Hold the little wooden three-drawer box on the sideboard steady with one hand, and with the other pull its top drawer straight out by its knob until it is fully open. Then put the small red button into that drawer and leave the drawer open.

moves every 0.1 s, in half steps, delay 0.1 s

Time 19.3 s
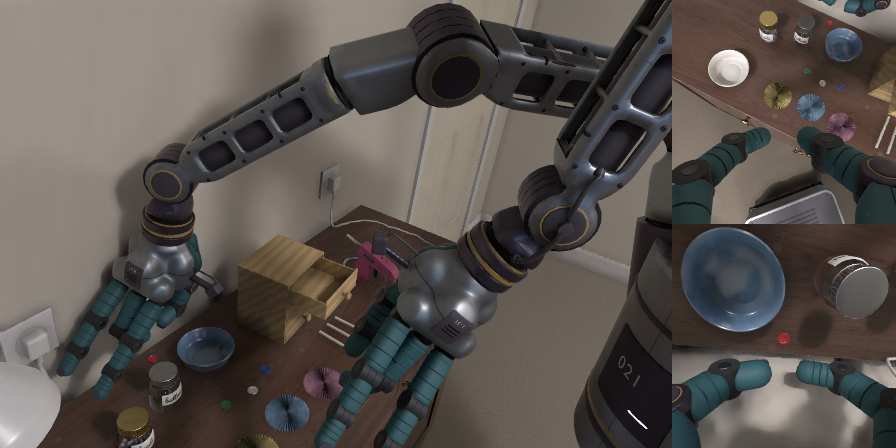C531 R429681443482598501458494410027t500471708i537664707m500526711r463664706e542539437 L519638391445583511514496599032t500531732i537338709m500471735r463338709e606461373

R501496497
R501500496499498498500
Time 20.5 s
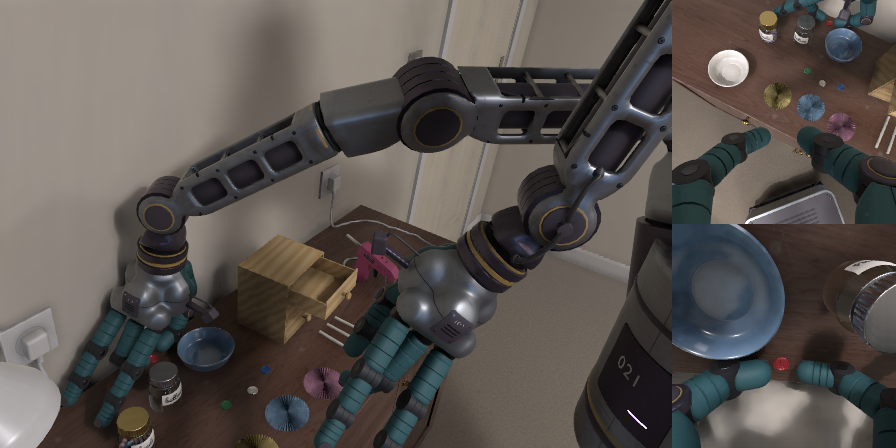C531 R427698441485599500460494409027t500471708i537664707m500526711r463664706e540559441 L519638391446583511514496599032t500531732i537338709m500471735r463338709e606461373

R504506499
R504504499
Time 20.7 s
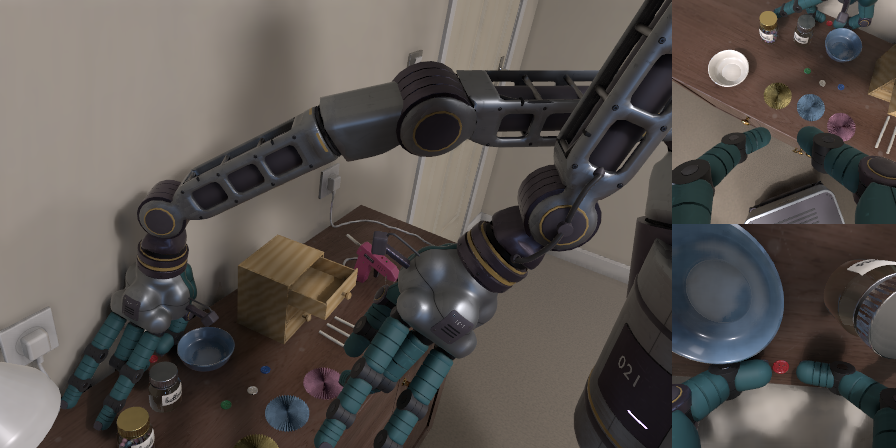C531 R427699442485599500460494409026t500472707i537664707m500526711r463664706e540560441 L519638391445583511514496599032t500531732i537338709m500471735r463338709e606461373

hold
Rt500501501m500497500
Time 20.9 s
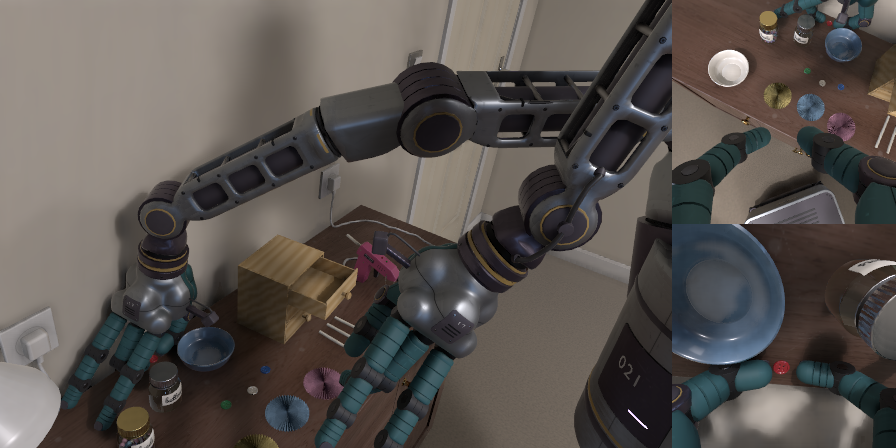C531 R427699442485599500460494409026t500472707i537664707m500526711r463664706e540560441 L519638391445583511514496599032t500531732i537338709m500471735r463338709e606461373

Rt500503501m500495500
Rm500495500
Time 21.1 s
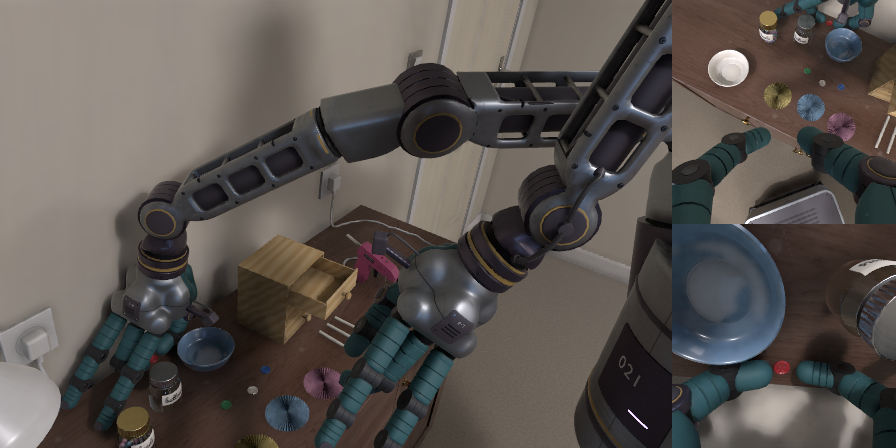C531 R427699442485599500460494409025t500472707i537664707m500525710r463664706e540560441 L519638391445583511514496599032t500531732i537338709m500471735r463338709e606461373

Rt500503501m500495500
Rt500503501m500495500
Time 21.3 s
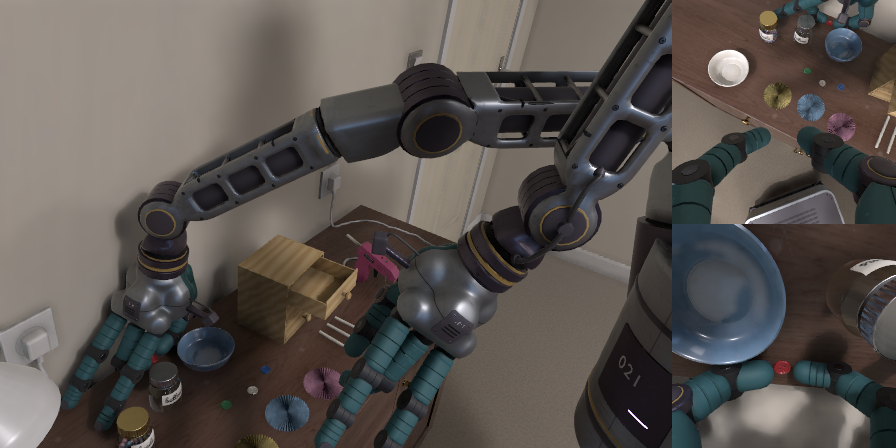C531 R427699442485599500460494409020t500474707i537664707m500522710r463664706e540560441 L519638391445583511514496599032t500531732i537338709m500471735r463338709e606461373

Rm500495500
Rt500503501m500495500
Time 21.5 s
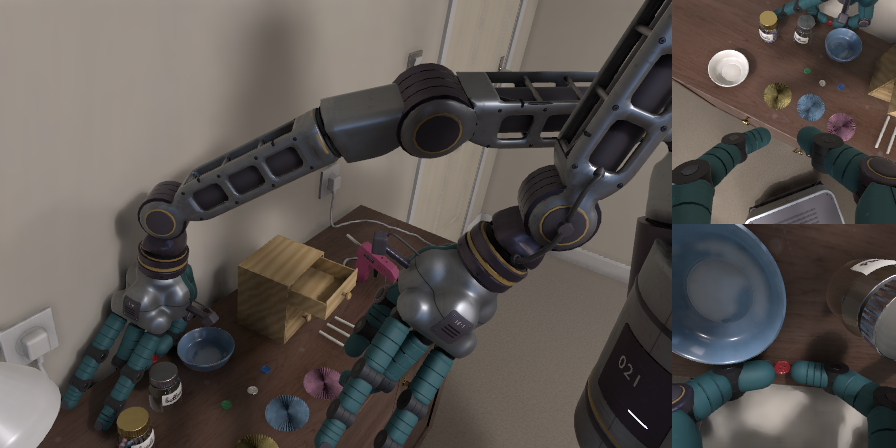C531 R427699442485599500460494409015t500476707i537664707m500519711r463664706e540560441 L519638391445583511514496599032t500531732i537338709m500471735r463338709e606461373

Rt500503501m500495500
Rt500499501m500499500
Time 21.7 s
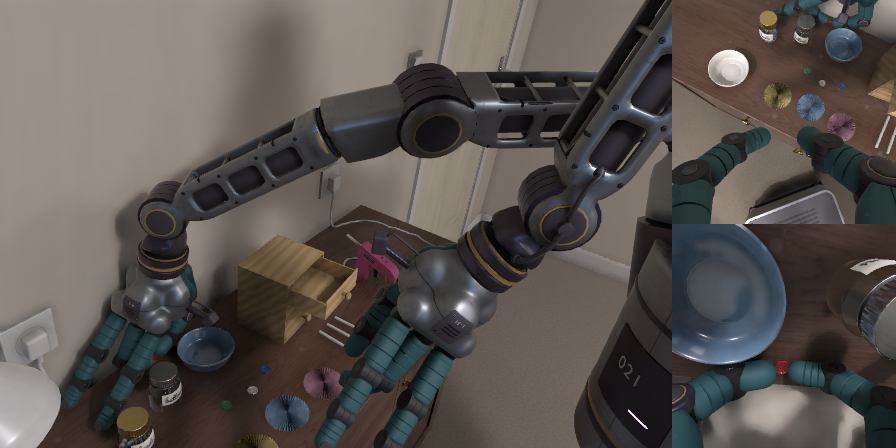C531 R427699442485599500460494409011t500477707i537664707m500516711r463664706e540560441 L519638391445583511514496599032t500531732i537338709m500471735r463338709e606461373

R503502497t500500499i500498502m500497498r500496504
R505498496t500501499i500492507m500496497r500490508
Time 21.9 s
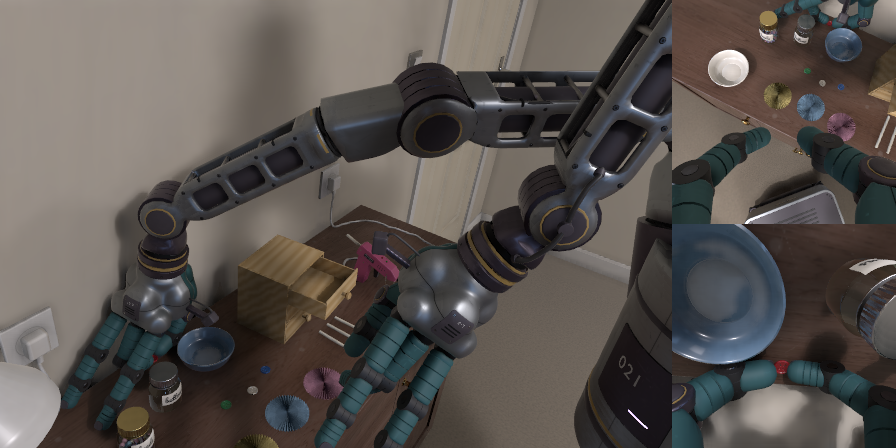C531 R427699442485599500460494409011t500477707i537664707m500516711r463664706e540560441 L519638391445583511514496599032t500531732i537338709m500471735r463338709e606461373

R506492498t500503500i500488510m500495498r500490508
R506486498i500488510r500490508
